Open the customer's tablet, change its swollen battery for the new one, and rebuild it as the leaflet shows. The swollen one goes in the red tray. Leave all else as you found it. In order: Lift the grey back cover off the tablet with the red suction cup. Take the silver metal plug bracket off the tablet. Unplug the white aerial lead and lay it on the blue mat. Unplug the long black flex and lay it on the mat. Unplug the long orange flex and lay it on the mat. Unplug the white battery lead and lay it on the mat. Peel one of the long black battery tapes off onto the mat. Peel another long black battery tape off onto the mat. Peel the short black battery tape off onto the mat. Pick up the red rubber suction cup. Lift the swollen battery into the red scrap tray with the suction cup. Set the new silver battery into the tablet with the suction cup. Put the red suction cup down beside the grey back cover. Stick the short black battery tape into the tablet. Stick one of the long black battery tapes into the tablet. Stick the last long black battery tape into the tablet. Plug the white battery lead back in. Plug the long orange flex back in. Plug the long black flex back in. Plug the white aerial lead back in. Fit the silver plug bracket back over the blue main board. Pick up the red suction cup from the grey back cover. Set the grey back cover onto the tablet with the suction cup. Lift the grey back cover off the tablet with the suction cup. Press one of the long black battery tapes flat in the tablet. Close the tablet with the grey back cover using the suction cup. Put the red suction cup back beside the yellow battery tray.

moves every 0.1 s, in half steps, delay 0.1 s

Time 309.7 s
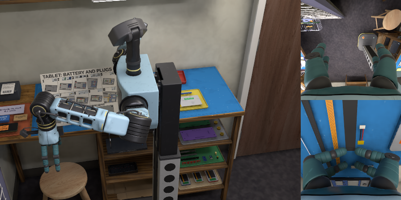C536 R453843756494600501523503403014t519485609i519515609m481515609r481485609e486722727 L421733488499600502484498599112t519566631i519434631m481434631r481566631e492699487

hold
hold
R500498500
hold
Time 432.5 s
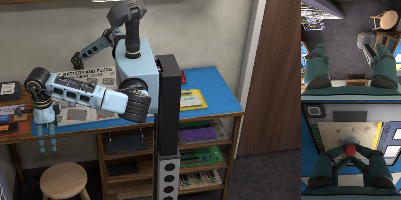C536 R392835742499600499597501523005t518489630i519510630m481504631r481494631e454734725 L421711488500600502484498599112t519566631i519434631m481434631r481566631e492678487

R503492500
R503492500
R503492500
hold
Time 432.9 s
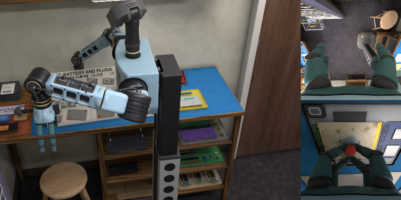C536 R392834742499600499597501523005t518489630i519510630m481504631r481494631e454733726 L421711488499600502484498599112t519566631i519434631m481434631r481566631e492678487

R503494500
R501494498
R501492498
hold
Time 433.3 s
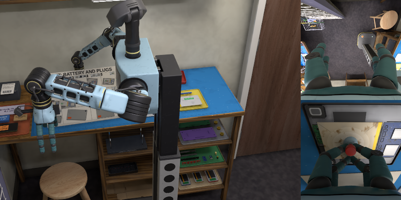C536 R392833742499600499597501523005t518489630i519510630m481504631r481494631e454733726 L421711488499600502484498599112t519566631i519434631m481434631r481566631e492678487

hold
hold
R503498500
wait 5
R503488500
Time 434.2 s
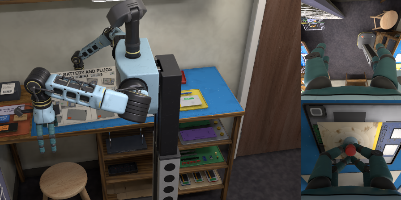C536 R392833742499600499597501523005t518489630i519510630m481504631r481494631e454732726 L421711488499600502484498599112t519566631i519434631m481434631r481566631e492678487

R506478502
R510470507500500503500
R514468511
R519468515499498502500
